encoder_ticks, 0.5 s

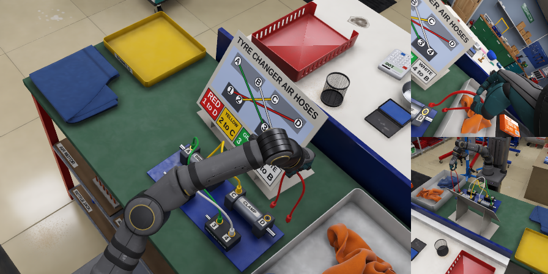R joints 156 -45 97 48 -119 -78 160, 605 -73 328, -1 -4 -100, 99 -15 0, 0, tips 15 30 91, 16 45 92, 6 38 53. Torso joints 529. Base. Camera -12 -401 1315, 41 44 -80, 77 -64 4
3820,1531,3155,2590,698,1157,3870,0,15,30,91,16,45,92,6,38,53,529,0,0,2048

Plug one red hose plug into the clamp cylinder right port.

3820,1531,3155,2589,697,1156,3870,0,15,38,87,17,38,88,6,37,53,529,0,0,2048
